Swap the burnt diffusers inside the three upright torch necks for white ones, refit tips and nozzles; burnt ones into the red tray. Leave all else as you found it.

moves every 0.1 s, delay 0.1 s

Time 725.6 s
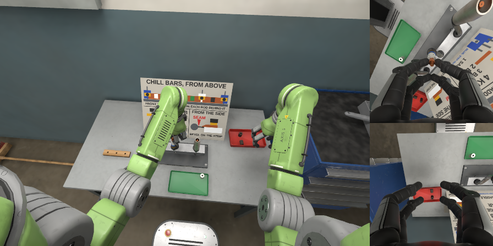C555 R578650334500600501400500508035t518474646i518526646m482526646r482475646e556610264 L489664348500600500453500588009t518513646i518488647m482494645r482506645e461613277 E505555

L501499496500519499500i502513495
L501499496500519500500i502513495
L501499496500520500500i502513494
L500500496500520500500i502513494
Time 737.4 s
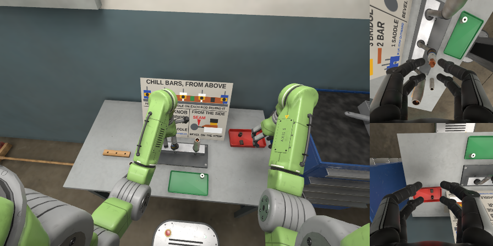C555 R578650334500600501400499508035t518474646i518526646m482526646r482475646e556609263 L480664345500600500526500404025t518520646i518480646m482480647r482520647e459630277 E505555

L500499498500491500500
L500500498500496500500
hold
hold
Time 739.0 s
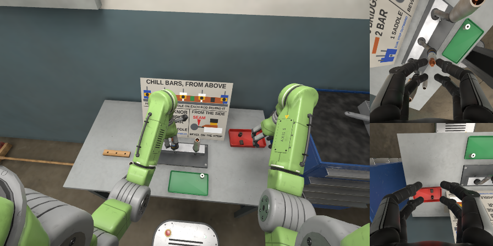C555 R578650334500600501400499508035t518474646i518526646m482526646r482475646e555609263 L480664344500600500541500409013t518515646i518486645m482487645r482513645e458630276 E505555

Lt500502501i500496502m500499503r500501503
Lm500499503r500501503
Lm500503501r500497501
Lm500505500r500495500
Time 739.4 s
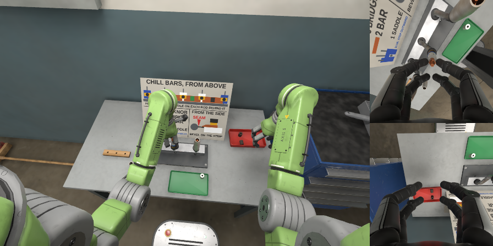C555 R578650334500600501400499508035t518474646i518526646m482526646r482475646e556609263 L480664344500600500541500409015t518516646i518485647m482490647r482510647e458630276 E505555

L500499499i500501500m500503500r500497500
Lt500495498i500508497m500506497r500494497
Lt500498500i500503500m500503500r500497500
Lt500501501i500504501r500497500
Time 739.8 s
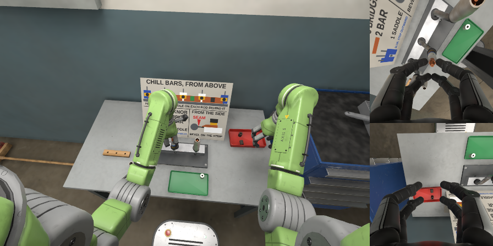C555 R578650334500600501400499508035t518474646i518526646m482526646r482475646e556609263 L480664344500600500541500409013t518515646i518486646m482494647r482507647e458630276 E505555

Lt500498500i500504499m500506498r500495498
Lt500493497i500509496m500512494r500489494
L499500499500504500500t500490495i500514493m500516491r500484491
L499500500500509500500r500485492
L499499501500513500500t500491497i500514494m500516492r500484493
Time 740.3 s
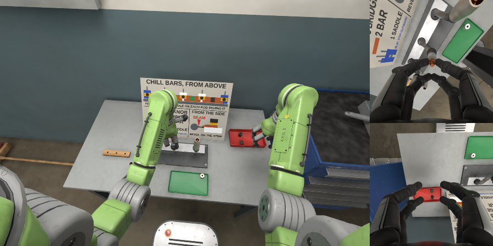C555 R578650334500600501400500508035t518474646i518526646m482526646r482475646e556609263 L480664344500600500538500408010t518514646i518488646m482495647r482506646e458630276 E505555

L499499502500517500500
L499499502500519500500
L499499502501520500500r500484492
L499500502501520500500
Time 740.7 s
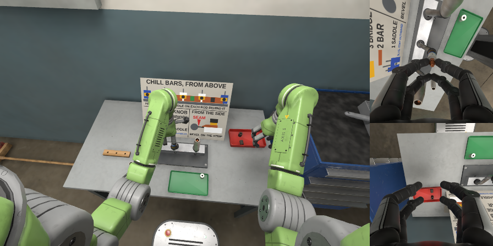C555 R578650334500600501400500508035t518474646i518526646m482526646r482475646e556609263 L480664346500600500515500401009t518514646i518489646m482495647r482506647e459629277 E505555

L499500501500519500500
L500499502500519500500
L500499502500520500500
L500500502500520500500
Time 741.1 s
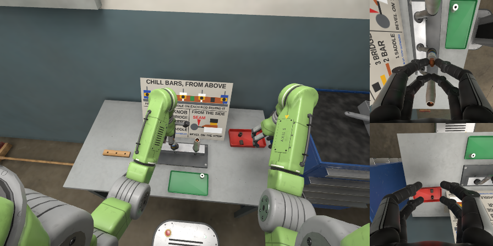C555 R578650334500600501400499508035t518474646i518526646m482526646r482475646e555609263 L480664347500600500486500401009t518514646i518489646m482495647r482506647e458628277 E505555

L500500502500519500500
L500499502500519500500
L501500502500519500500
L501500502500519500500
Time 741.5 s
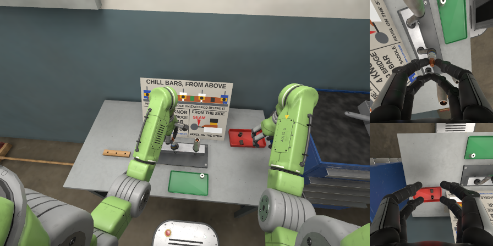C555 R578650334500600501400499508035t518474646i518526646m482526646r482475646e555609263 L481664348500600500457500410009t518513646i518489646m482495647r482506647e459626278 E505555

L501499502501519500500
L501500502501519500500
L502500501500519500500
L502500501500520500500
